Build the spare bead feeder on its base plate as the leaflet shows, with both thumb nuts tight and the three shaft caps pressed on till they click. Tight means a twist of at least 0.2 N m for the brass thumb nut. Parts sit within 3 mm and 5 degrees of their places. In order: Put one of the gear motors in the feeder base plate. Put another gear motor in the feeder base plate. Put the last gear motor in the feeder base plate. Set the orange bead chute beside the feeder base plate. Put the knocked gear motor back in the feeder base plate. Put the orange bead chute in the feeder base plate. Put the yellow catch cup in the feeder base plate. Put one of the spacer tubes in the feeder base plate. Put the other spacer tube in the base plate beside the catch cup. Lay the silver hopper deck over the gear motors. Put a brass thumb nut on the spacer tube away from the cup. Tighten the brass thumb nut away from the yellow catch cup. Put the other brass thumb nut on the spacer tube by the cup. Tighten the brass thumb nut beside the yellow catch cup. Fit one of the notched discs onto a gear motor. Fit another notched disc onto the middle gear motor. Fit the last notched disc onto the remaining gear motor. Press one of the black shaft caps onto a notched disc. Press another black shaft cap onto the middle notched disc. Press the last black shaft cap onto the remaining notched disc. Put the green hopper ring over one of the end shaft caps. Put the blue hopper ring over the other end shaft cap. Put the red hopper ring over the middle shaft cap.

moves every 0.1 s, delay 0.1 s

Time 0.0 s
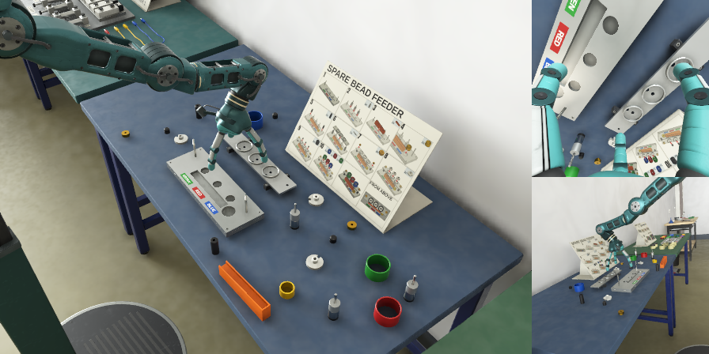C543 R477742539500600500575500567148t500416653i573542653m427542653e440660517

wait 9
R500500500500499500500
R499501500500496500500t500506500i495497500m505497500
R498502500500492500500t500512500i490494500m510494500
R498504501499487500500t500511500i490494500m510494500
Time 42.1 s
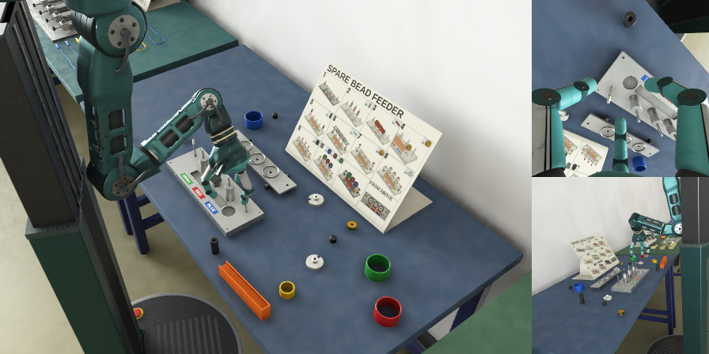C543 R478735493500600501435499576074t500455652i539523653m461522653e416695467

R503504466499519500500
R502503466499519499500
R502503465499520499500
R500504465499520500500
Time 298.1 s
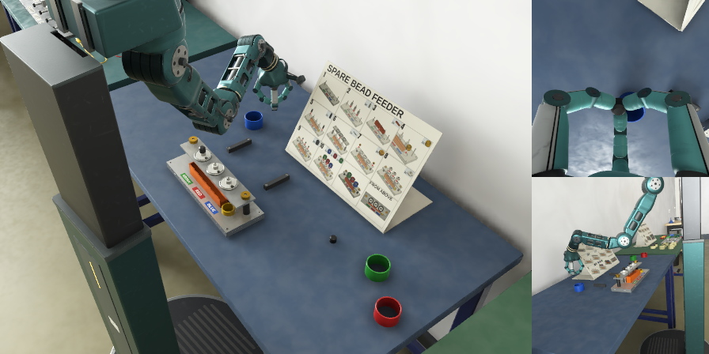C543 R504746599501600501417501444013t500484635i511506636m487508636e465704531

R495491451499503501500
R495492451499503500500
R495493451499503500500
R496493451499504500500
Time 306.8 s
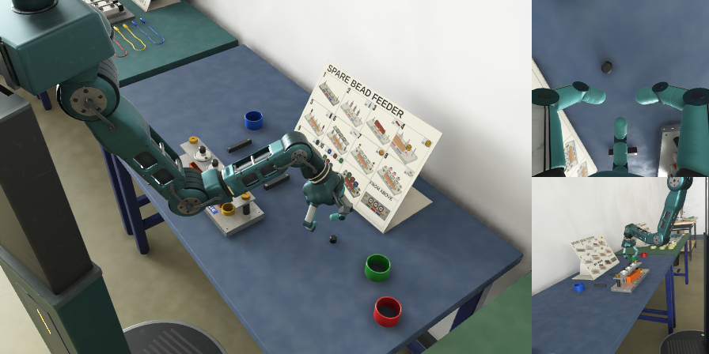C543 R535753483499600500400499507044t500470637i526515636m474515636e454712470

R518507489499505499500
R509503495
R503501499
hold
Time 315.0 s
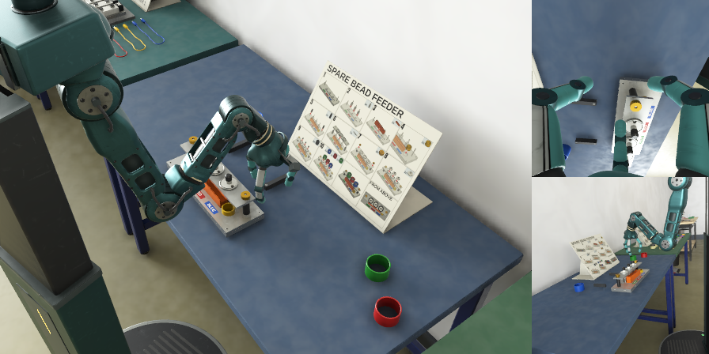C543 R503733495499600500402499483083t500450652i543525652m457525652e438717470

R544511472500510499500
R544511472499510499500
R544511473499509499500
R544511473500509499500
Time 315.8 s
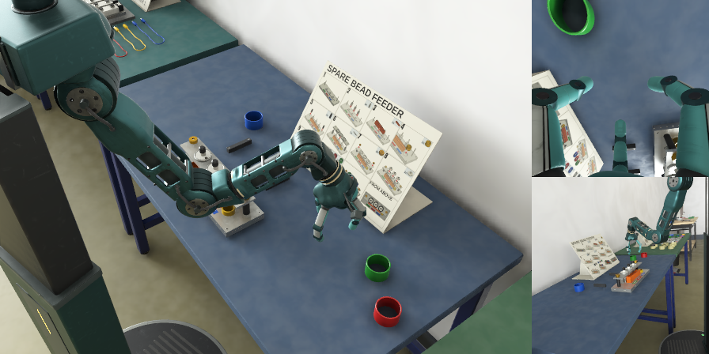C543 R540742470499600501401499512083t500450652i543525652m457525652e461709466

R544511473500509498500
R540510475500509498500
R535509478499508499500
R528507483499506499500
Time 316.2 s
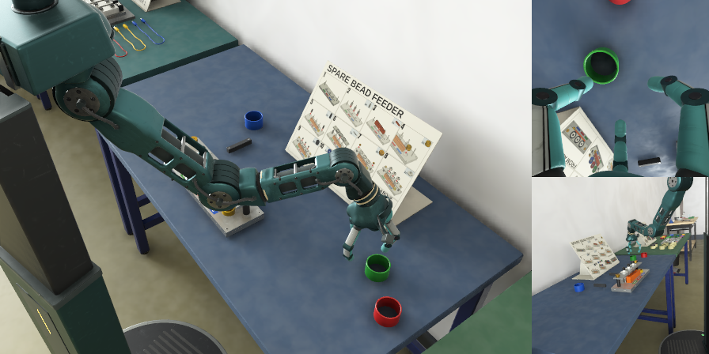C543 R558747458499600500403499525083t500450652i543525652m457525652e475700462

R520505489500504498500
R510503495500502498500
R503501499
hold
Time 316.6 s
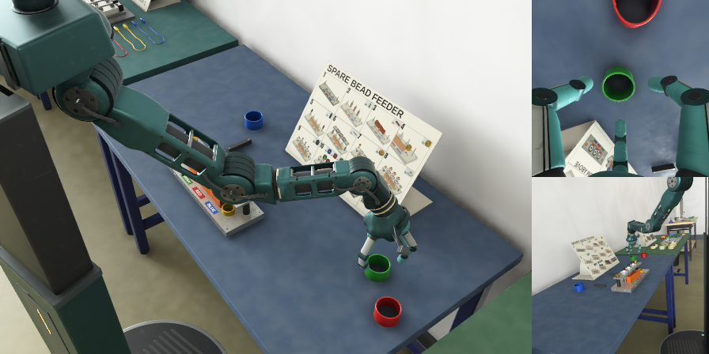C543 R565748454500600500405500530083t500450652i543525652m457525652e483692460

hold
hold
hold
R501512501t500505500i496498500m504498500
R502523501
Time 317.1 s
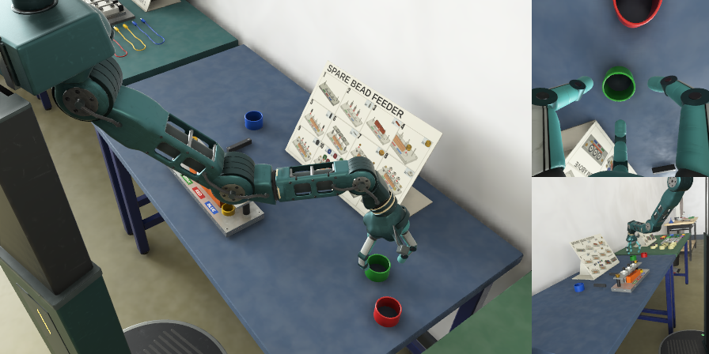C543 R565748454500600500405500530083t500450652i543525652m457525652e482692460

R502529501t500505500i496498500m504498500
R501528501500500500500t500505497i496498498m504498498
R500521501t500505495i496498496m504498496
R500511500t500505493i495497493m505497493
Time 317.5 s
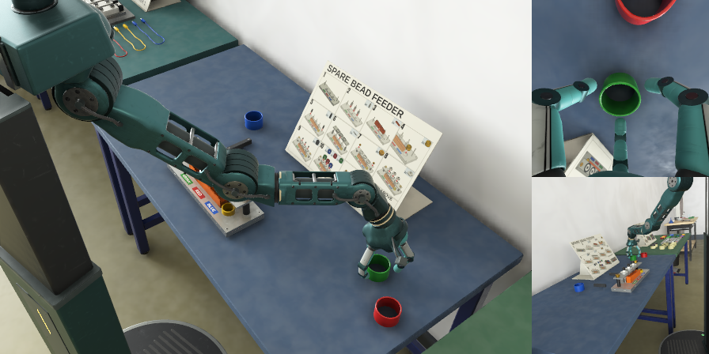C543 R566760454500600500405500530072t500456652i539522652m461522652e484690460

R500504500t500504493i496497493m504497493
R500501500t500505493i496498493m504498493
Rt500504494i496498493m504498493
Rt500503497i496498493m504498493
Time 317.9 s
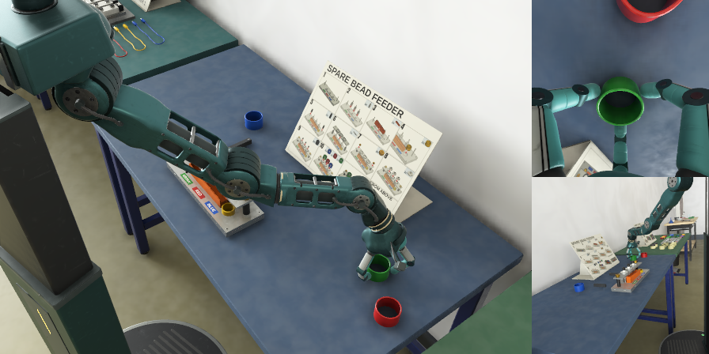C543 R566763454500600500405500530058t500463643i532519643m468519643e485689460

Rt500501502i498499500m502499500
Rt500503504i494496501m506496501
Rt500507502i489494499m511494499
Rt500509499i487493496m512493496
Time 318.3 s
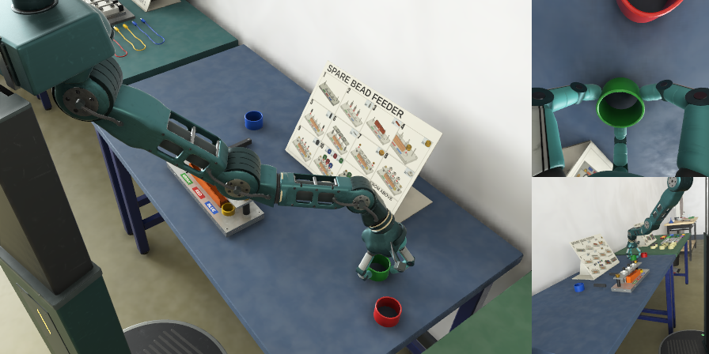C543 R566763454500600500405500530055t500464643i531518641m469518641e485689460

R500498500t500509497
R499496501
R493491506500498500500
R484485513500496500500
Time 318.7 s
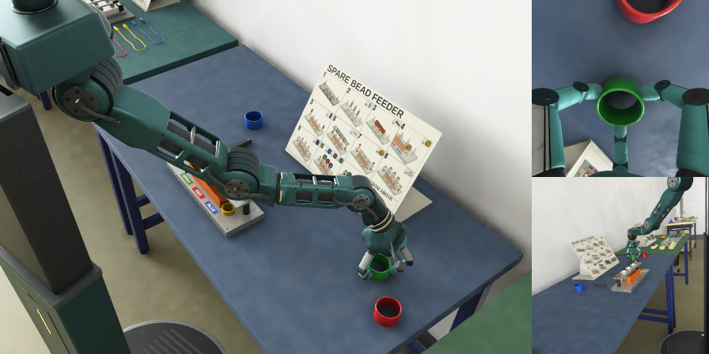C543 R566762454500600500405500530053t500465645i530517641m470517641e485690460

R471482522500493500500t500509496
R462483529500492500500
R458485532500491501500
R457486534500491501500
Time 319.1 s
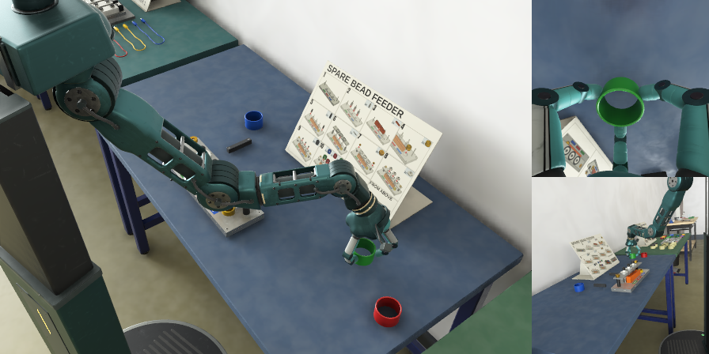C543 R555755463501600500402501521053t500465645i530517641m470517641e471702464

R457488534500491501500
R458488534500491501500
R458488534500491501500
R457488534500491501500t500510496i489493497m511493497
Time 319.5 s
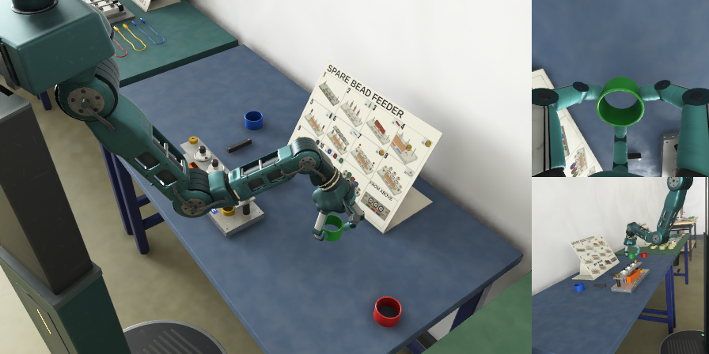C543 R537749478501600500400501508053t500465644i530517641m470517641e456711468

R458488534500490501500
R458487534500490502500
R458487534500491502500
R458488534501491501500
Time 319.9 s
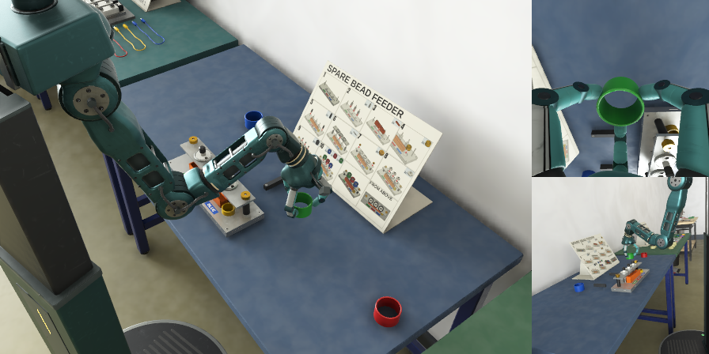C543 R518743492501600499400501494053t500465644i530517642m470517642e445715471

R458488534501491501500
R457488534500491501500
R458488534500491501500
R458487534500491501500
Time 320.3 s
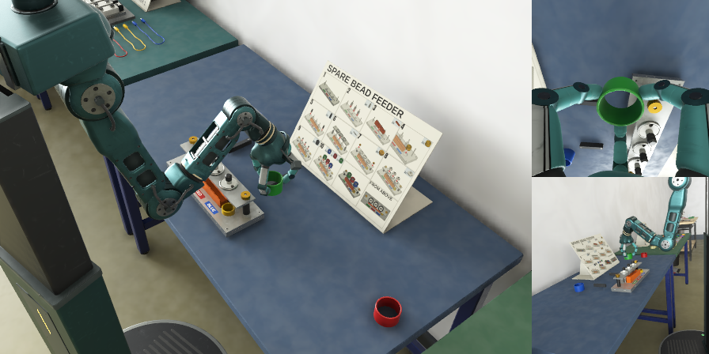C543 R500738506501600500402501480053t500465645i530517642m470517642e437717473

R458487534500491501500
R458488534500491501500
R458488535501491501500
R458487535501491501500
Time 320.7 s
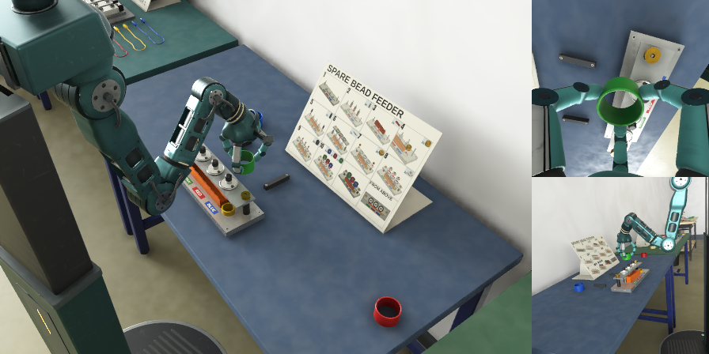C543 R482733521501600499406501467053t500465645i530517642m470517642e432717476

R458489535500491501500
R458492534500491501500
R462502530500491501500
R469511525500493501500
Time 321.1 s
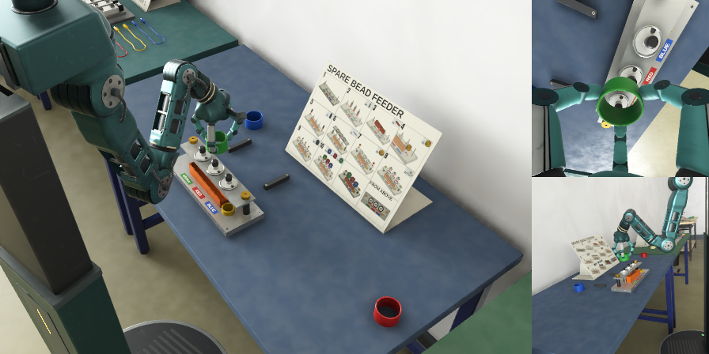C543 R463728536501600500411500455053t500465645i530517642m470517642e429716484

R480517516500494501500i490493496m510493496
R491518507501496501500
R497513501501498500500
hold
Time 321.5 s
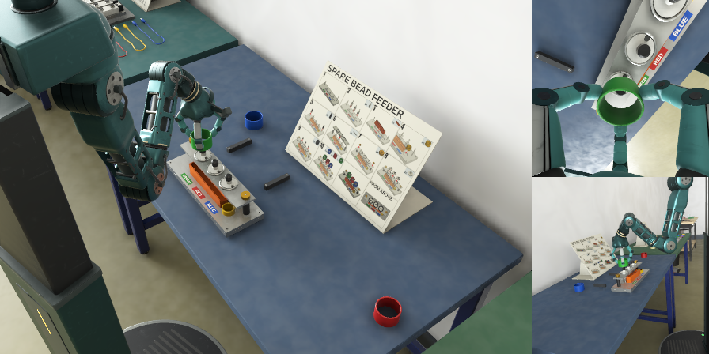C543 R454734543500600499415500447053t500465645i530517642m470517642e426717483

hold
hold
R501505501
R501509501
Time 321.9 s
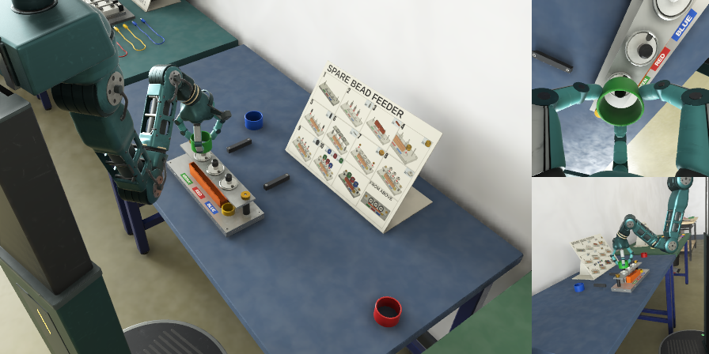C543 R454735543500600500416500446053t500465645i530517642m470517642e425717482

R501510500
R500509500
R500509500
R500511500
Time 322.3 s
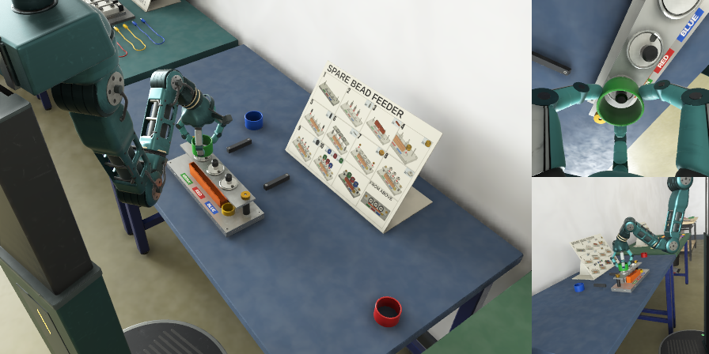C543 R454739543500600500416500446053t500465645i530517642m470517642e425717480

R500510500i490493497m509494497
R500509500
R500506500
R500504500i490493496m510494497
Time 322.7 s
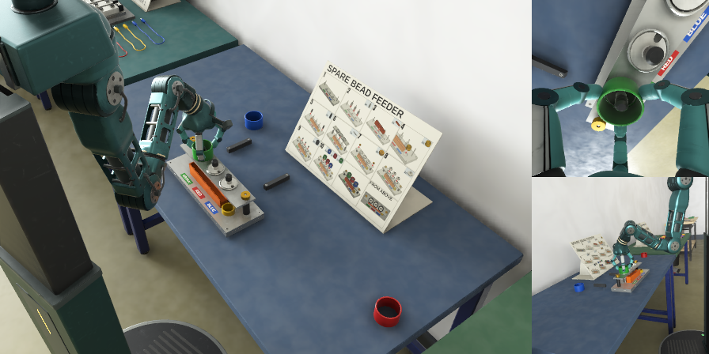C543 R454744543500600500416500446053t500466644i530517643m470517642e424718478

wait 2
Rt500507497i492495497m508495497
Rt500503499i497498499m503498499
R500501500t500500501i500500501m500500501
R501500500t500499502i501501502m499501502
R501499500t500498504i501501504m498501504
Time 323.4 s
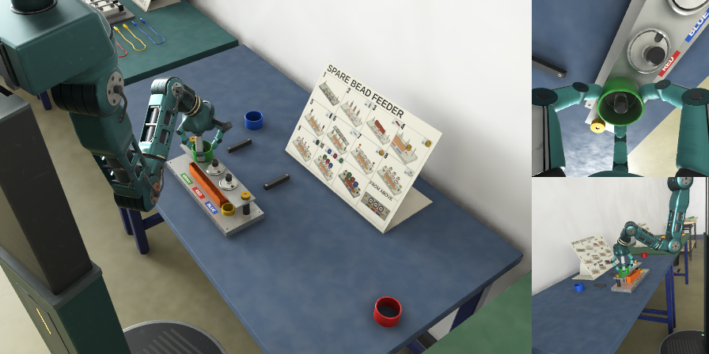C543 R454744543500600500416501446055t500464645i531518643m469518643e424718478

R500496500i502501504m498501504
R500485500t500496506i504502507m496502508
R499473501t500490505i509505506m491505506
R495461504500498500500t500489504i509505504m491505504
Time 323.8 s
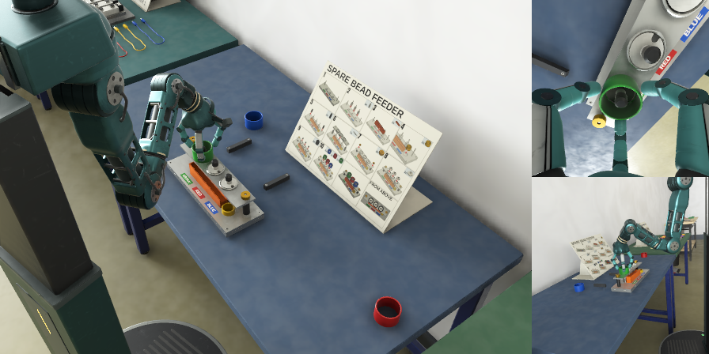C543 R454740543500600500416500446065t500461651i536521650m464521651e424718479

R489457510500496501500t500491501
R477471521500494501500
R465491531499492500500
R459506535499492500500
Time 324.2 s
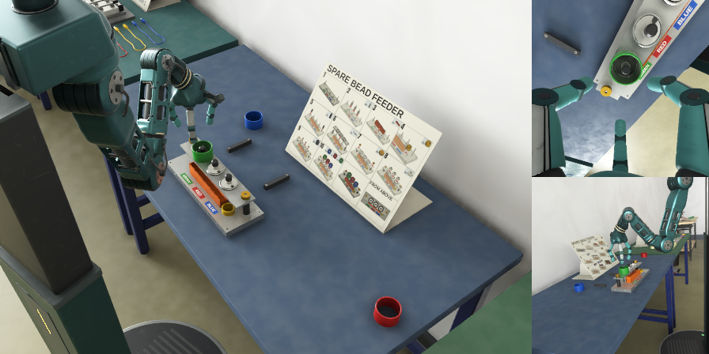C543 R447726550500600501419500441083t500450653i543525653m457525653e425714491

R459513536500492500500
R460516535500492500500
R460517535501493501500
R460517536501493501500
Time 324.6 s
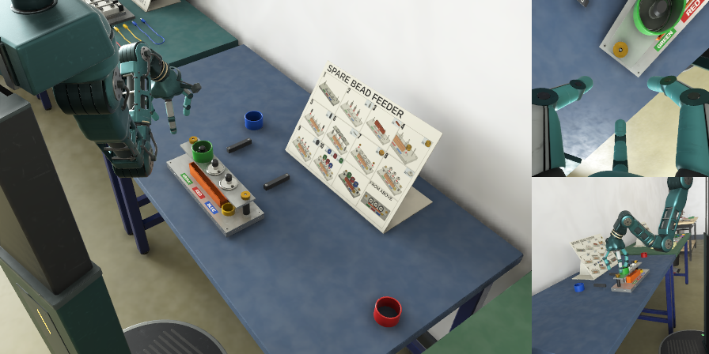C543 R429731565501600499427500431083t500450653i543525653m457525653e419711498

R460517536501492501500
R460517535501492500500
R459517535501492500500
R460517536501492501500
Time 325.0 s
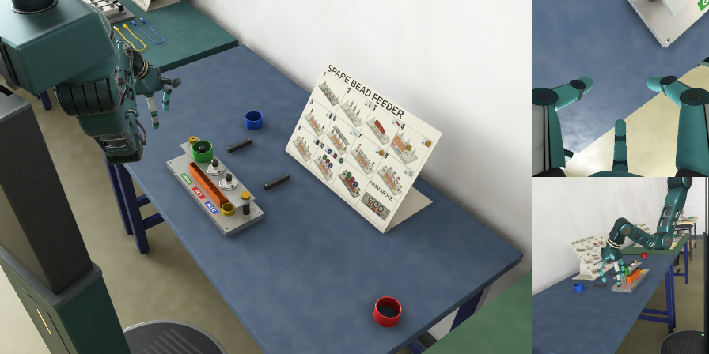C543 R412739580501600499436500424083t500450653i543525653m457525653e412707506

R461517535501493501500
R463515533501493501500
R467513529502494501500
R475511523502495501500
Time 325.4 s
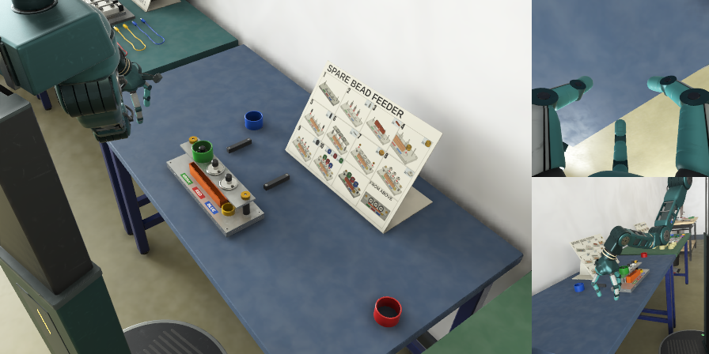C543 R395745595500600499444499417083t500450653i543525653m457525653e404698517

R483508515501497500500
R492504508
R497501503501499501500
hold
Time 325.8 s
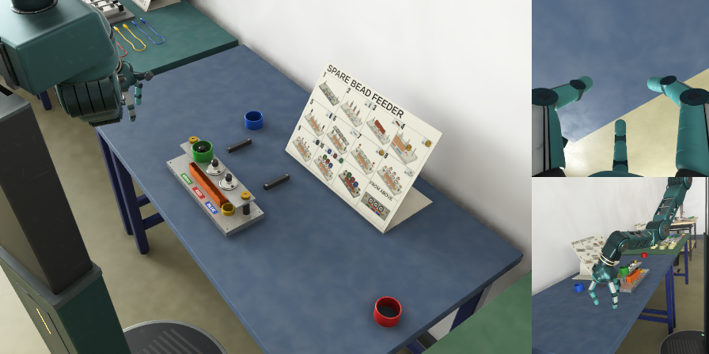C543 R389748600500600499447500415083t500450653i543525653m457525653e400690523

hold
B500500499
B503500492
B507500479
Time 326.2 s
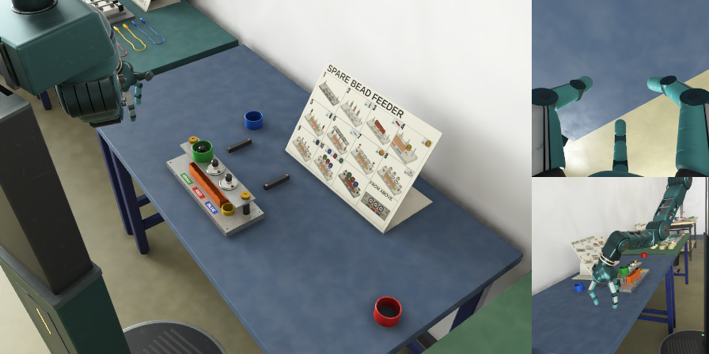C543 R389748601500600500448500415083t500450653i543525653m457525653e400691523

R502501500 B512500463
R504501501 B516499450
B520499438
R502500501500501500500 B523498431
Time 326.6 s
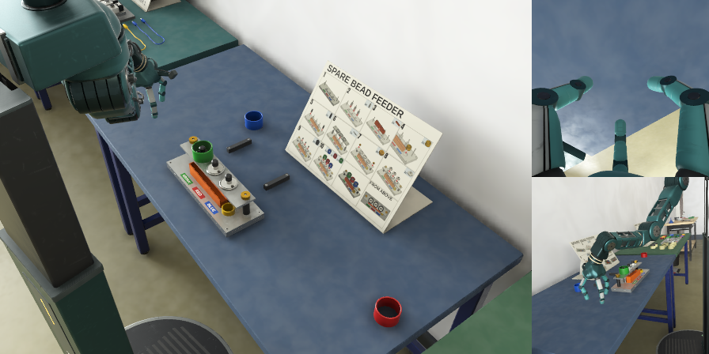C543 R411748606500600500438500421083t500450653i543525653m457525653e410691526

R501500500 B525498426
B525498425
B524498427
B522498433
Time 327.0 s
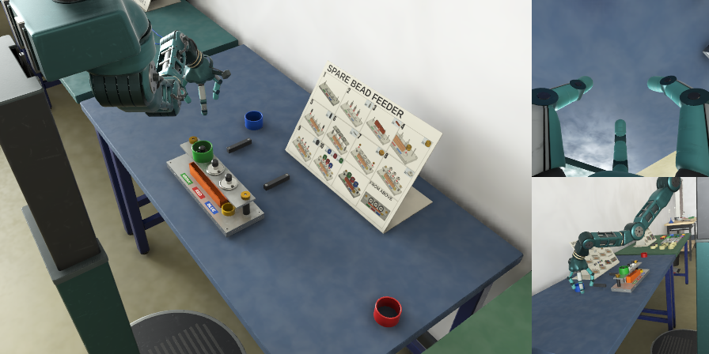C543 R453749609500600500422500437083t500450653i543525653m457525653e435690531

B520499441
B516499453
B512499466
R498499500 B507499481
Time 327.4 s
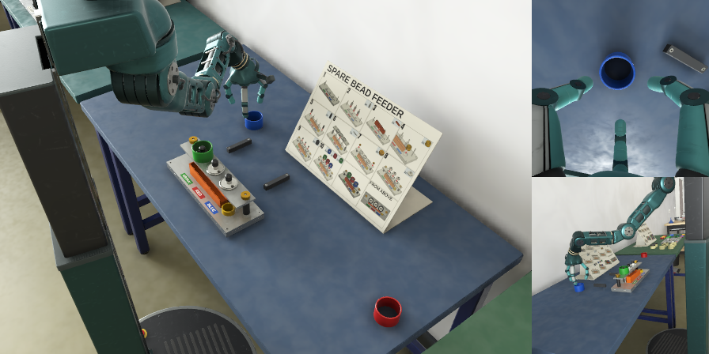C543 R485749604500600500413500450083t500450653i543525653m457525653e455690531

R497499500
R497499500500499500500
hold
hold
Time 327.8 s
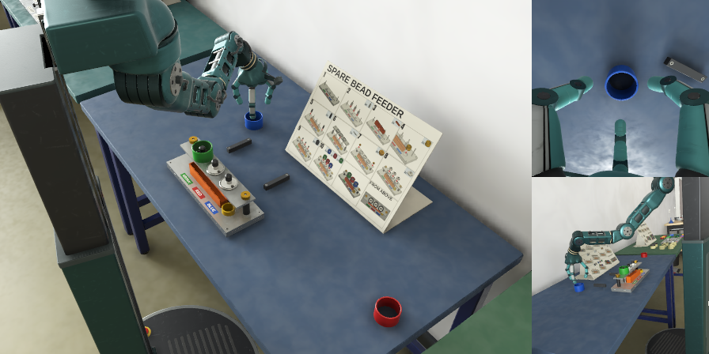C543 R488748604500600500413500452083t500450653i543525653m457525653e459691530

hold
hold
R501512499t500505500i496497500m504497500 B500500500
R502523497
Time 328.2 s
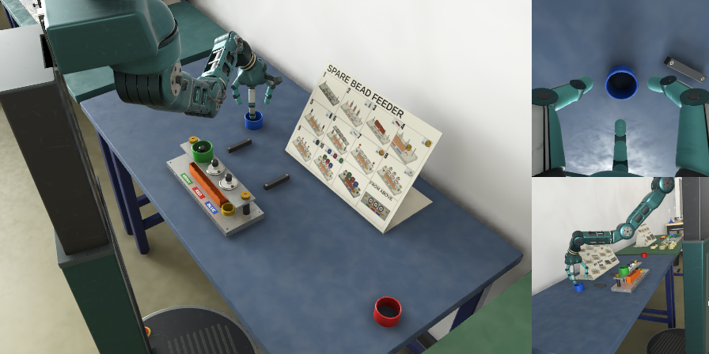C543 R488749604500600500413500451083t500450653i543525653m457525653e459691530

R502529498t500505499i496497499m504497499
R501528499t500506495i495497496m505497496
R501520500t500505494i496497494m504497494
R500511500t500505493i496498493m504498493
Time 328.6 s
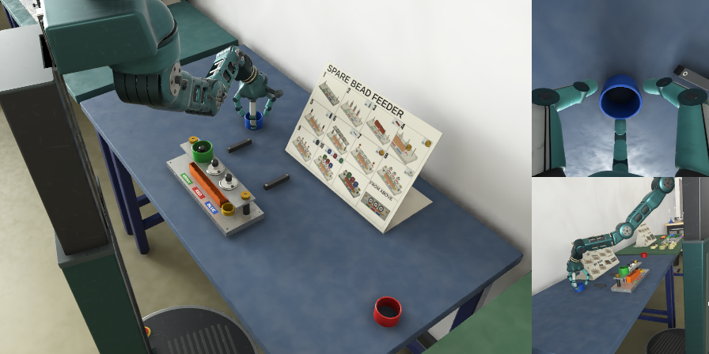C543 R489761603499600500413499451067t500458650i536521650m464521650e460690531

R500504500t500504494i496498493m504498493
Rt500505493i496498493m504498493
R500500500i496498493m504498493
Rt500502498i499500499m501500499
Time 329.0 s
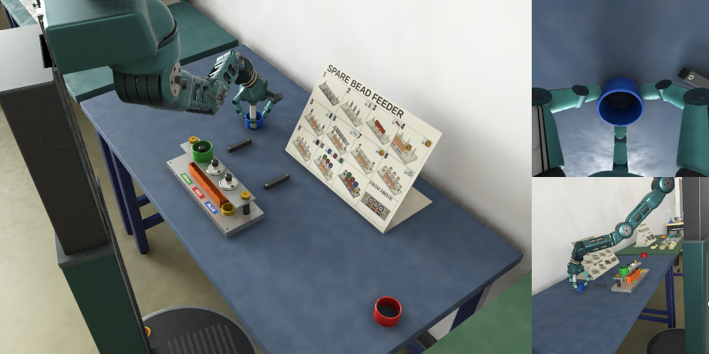C543 R489763603500600500413500451056t500464641i531518641m469518641e460689532

Rt500502504i496498501m504498501
Rt500505503i491495499m509495499
Rt500509501i487492496m513492496
Rt500509498
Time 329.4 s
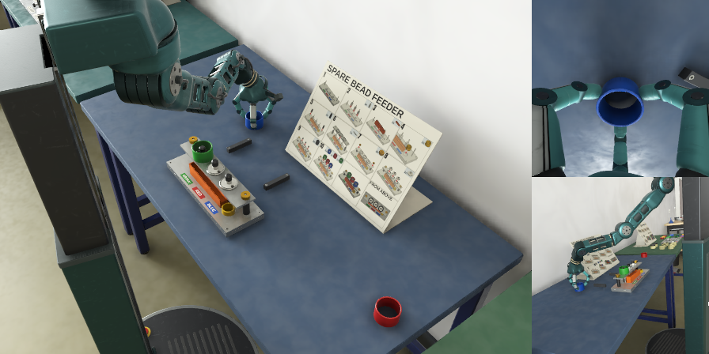C543 R489763603500600500413500451054t500464645i530517641m470517641e460689532

R500498500t500509497
R499496499
R495489493500497500500
R490482485500494500500t500509496
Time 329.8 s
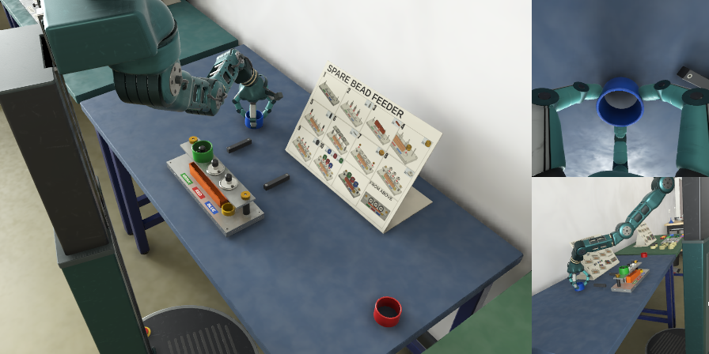C543 R489761603500600500413500451053t500465645i530517641m470517641e460690531

R483478476500491500500
R478477469500489500500
R474477463499487500500
R472477460499486500500
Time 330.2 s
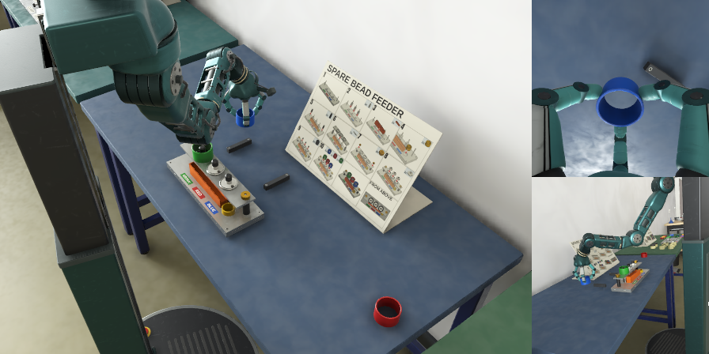C543 R481752592500600501421501439053t500465645i530517641m470517641e456702518

R470477459499485501500
R470477458499485501500
R470476458499485501500
R470476458499486500500
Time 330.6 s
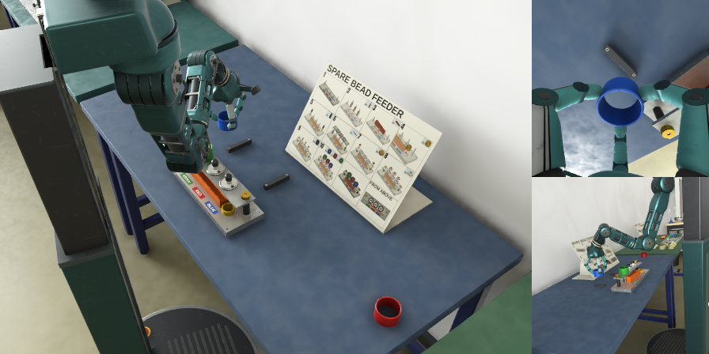C543 R468741574500600501436501423053t500465645i530517641m470517641e450712503

R470477458499486500500
R470477458498485501500t500510495i489493496m511494496
R471479460498486501500
R473482463499487501500
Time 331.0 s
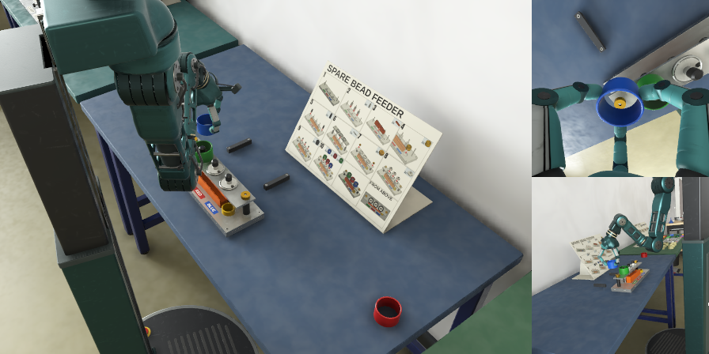C543 R455731556500600501453501411053t500465644i530517641m470517641e447716491

R478489469499490500500
R484497477499492500500
R490502487499495501500
R496502495499498501500
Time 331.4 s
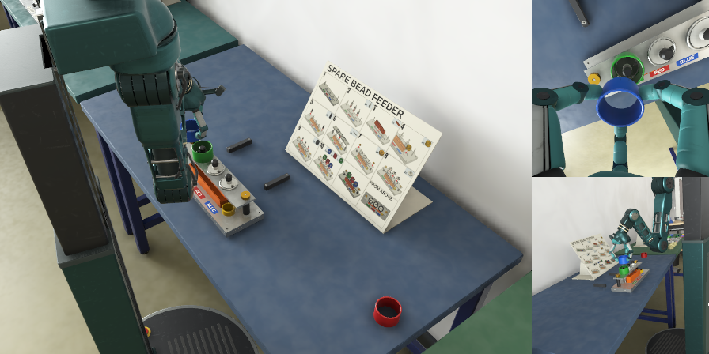C543 R447727544500600501466501406053t500465644i530517642m470517642e445718483

hold
hold
B500500499
B498500492
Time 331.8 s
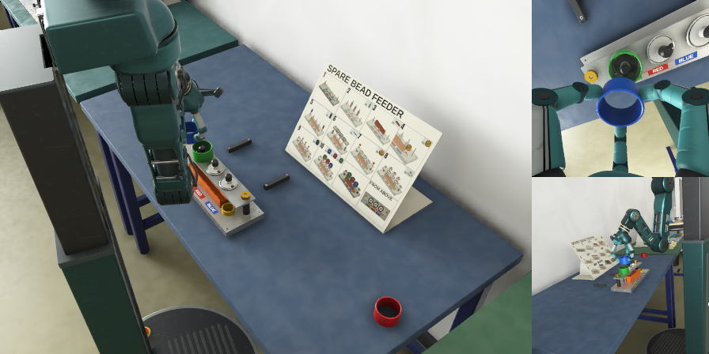C543 R446728544500600500467500406053t500465644i530517642m470517642e445718482

B496500481
B494500467
Rm510494497 B491500455
B489501445
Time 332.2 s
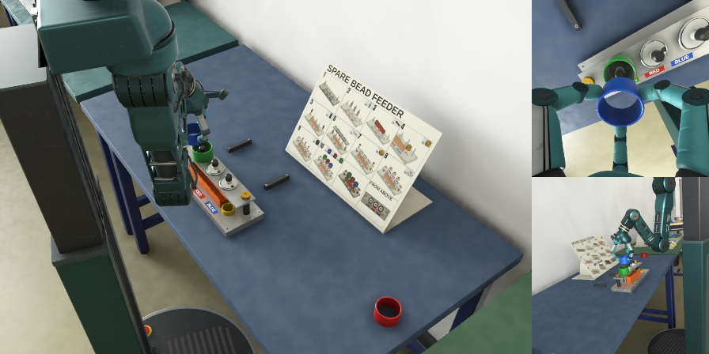C543 R450728542500600500461500408053t500465644i530517642m470517642e444718481

R500500499 B487501437
R501500499 B486501430
B485501426
Ri490494497 B484501423
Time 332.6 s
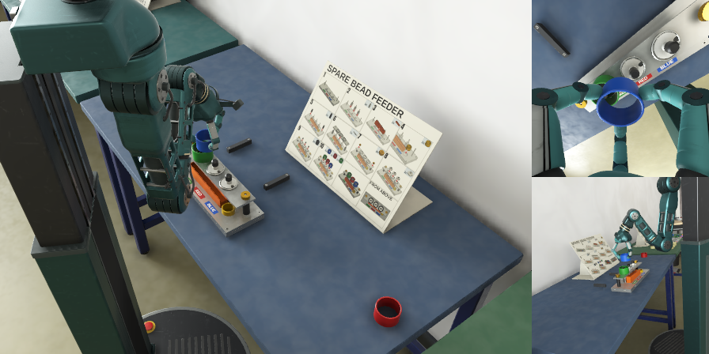C543 R460728534500600500444500417053t500465644i530517642m470517642e443718476

B484501424
B485501425
B486501430
B487501438
